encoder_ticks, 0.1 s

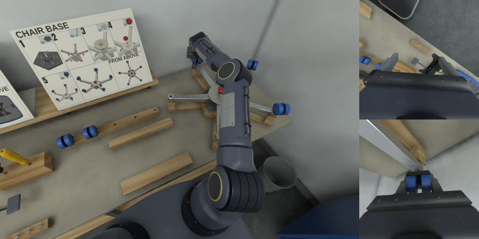R joints 25 65 27 33 -63 50 34, 752 -485 914, 48 -32 -82, 56 83 0, 50. L joints -21 -26 -36 110 -35 87 16, 227 425 1083, 1 0 -100, -48 88 0, 110. Torso joints 505. Base. Camera 35 -29 1508, 51 -24 -82, -43 -90 0
2331,2791,2350,2428,1327,2619,2440,50,1807,1750,1634,3300,1653,3036,2234,110,505,0,0,2048

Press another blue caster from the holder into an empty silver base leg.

2329,2797,2352,2417,1335,2631,2429,40,1807,1751,1635,3298,1654,3037,2235,110,504,0,0,2048
